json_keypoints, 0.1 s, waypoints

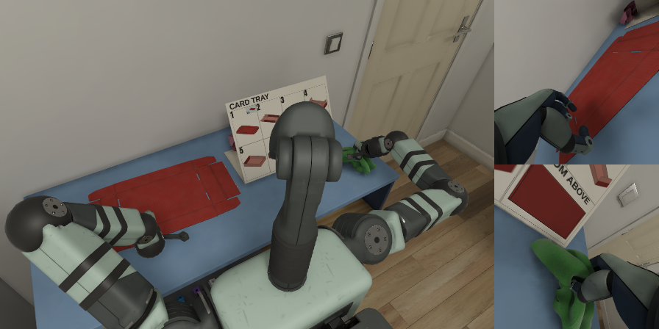R 435 -603 39, 7 -4 -100, 87 -49 8, 0, tips 15 40 100, 18 52 106, 3 49 106, -11 43 103. L 464 172 82, 26 -2 -97, -96 6 -26, 20, tips 14 -17 90, 14 -61 91, 5 -37 63, -8 -33 55. Base. Camera -152 192 911, 62 -34 -71, -48 -88 0
{"right": {"points": [426.1, -598.0, 158.7, 425.9, -598.2, 38.3, 443.3, -608.0, 39.9], "thumb": [15.2, 39.6, 100.3], "index": [18.4, 51.8, 106.3], "middle": [3.2, 49.4, 105.8], "ring": [-10.9, 42.9, 102.7]}, "left": {"points": [432.8, 173.9, 197.7, 444.8, 173.0, 76.7, 482.9, 170.7, 87.0], "thumb": [13.5, -16.8, 90.0], "index": [13.8, -61.2, 91.1], "middle": [5.2, -36.6, 62.6], "ring": [-8.4, -33.3, 55.4]}, "base": [0.0, 0.0, 0.000]}

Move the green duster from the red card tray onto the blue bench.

{"right": {"points": [426.1, -598.1, 154.7, 425.9, -598.2, 34.3, 443.3, -608.0, 35.9], "thumb": [17.4, 64.7, 84.1], "index": [15.9, 24.8, 93.1], "middle": [4.5, 36.5, 99.4], "ring": [-10.4, 43.6, 102.5]}, "left": {"points": [432.4, 174.6, 197.0, 444.2, 173.6, 76.0, 482.8, 171.3, 86.3], "thumb": [13.6, -16.7, 90.0], "index": [13.1, -61.3, 91.3], "middle": [5.2, -36.7, 62.8], "ring": [-8.5, -33.3, 55.5]}, "base": [0.3, 0.0, 0.000]}
